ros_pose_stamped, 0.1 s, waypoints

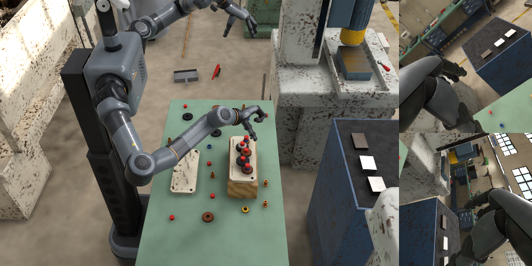R 625 -118 345, 65 -4 -76, 40 87 29, 71, tips 17 -13 122, 29 105 124, 6 44 75, -13 40 67. L 532 201 571, 0 0 -100, -100 0 0, 96, tips 17 13 122, 29 -106 123, 6 -107 125, -18 -107 121. Base. Camera 528 -1193 1358, -10 71 -70, 99 9 -5
right_pose: {position: {x: 0.6255, y: -0.1182, z: 0.3451}, orientation: {x: 0.246, y: 0.904, z: 0.068, w: 0.342}}
right_gripper: {position: 0.0710}
right_thumb: {thumb_x: 0.0169, thumb_y: -0.0130, thumb_z: 0.1219}
right_index: {index_x: 0.0290, index_y: 0.1049, index_z: 0.1235}
right_middle: {middle_x: 0.0056, middle_y: 0.0441, middle_z: 0.0751}
right_ring: {ring_x: -0.0131, ring_y: 0.0399, ring_z: 0.0665}
left_pose: {position: {x: 0.5321, y: 0.2006, z: 0.5712}, orientation: {x: 0.707, y: -0.707, z: 0.000, w: 0.000}}
left_gripper: {position: 0.0960}
left_thumb: {thumb_x: 0.0168, thumb_y: 0.0127, thumb_z: 0.1219}
left_index: {index_x: 0.0291, index_y: -0.1060, index_z: 0.1235}
left_middle: {middle_x: 0.0056, middle_y: -0.1069, middle_z: 0.1246}
left_ring: {ring_x: -0.0180, ring_y: -0.1070, ring_z: 0.1210}
base: {forward: 0.0000, left: 0.0000, turn_left: 0.000}

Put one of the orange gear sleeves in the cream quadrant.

right_pose: {position: {x: 0.5910, y: -0.1474, z: 0.2836}, orientation: {x: 0.575, y: 0.813, z: 0.027, w: 0.085}}
right_gripper: {position: 0.0708}
right_thumb: {thumb_x: 0.0168, thumb_y: -0.0126, thumb_z: 0.1220}
right_index: {index_x: 0.0291, index_y: 0.1059, index_z: 0.1235}
right_middle: {middle_x: 0.0056, middle_y: 0.0441, middle_z: 0.0750}
right_ring: {ring_x: -0.0135, ring_y: 0.0397, ring_z: 0.0667}
left_pose: {position: {x: 0.5328, y: 0.2006, z: 0.5708}, orientation: {x: 0.707, y: -0.707, z: 0.000, w: 0.000}}
base: {forward: 0.0000, left: 0.0000, turn_left: -0.001}
